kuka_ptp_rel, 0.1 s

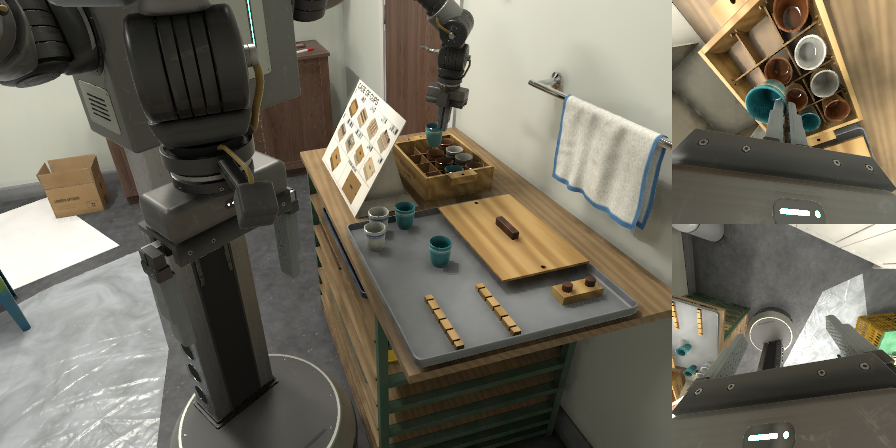R joints 114 34 -109 97 -83 19 151, 544 -275 431, 0 0 -100, 0 -100 0, 110. L joints 68 105 -119 82 -46 11 -6, 89 751 170, -10 -3 -99, 97 23 -10, 5. Torso joints 882. Base. Camera 863 -449 718, -62 58 -53, 71 70 -7

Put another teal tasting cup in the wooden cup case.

L: PTP_REL {A1 -0.49, A2 -0.11, A3 -1.55, A4 -2.56, A5 1.60, A6 2.22, A7 -1.39}
L: GRIP(0.4)
